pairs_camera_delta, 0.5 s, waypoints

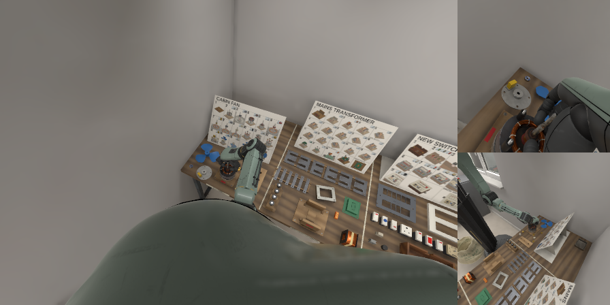R -6 84 1040, -5 61 79, -88 -40 25, 15, tips 23 32 128, 23 80 130, 8 52 89, -13 48 80. Base. Head -17 57. Camera 1001, 0 -54 -84

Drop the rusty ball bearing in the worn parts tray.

position x=+0 y=+0 z=+0 rotation rx=+0.1 ry=+0.0 rz=+0.0 grip=-8 thumb thumb_x=+0 thumb_y=+5 thumb_z=+0 index index_x=+1 index_y=-8 index_z=+0 middle middle_x=+0 middle_y=+0 middle_z=-1 ring ring_x=+0 ring_y=+0 ring_z=+0 | base forward=+0 left=+0 turn_left=+0.0
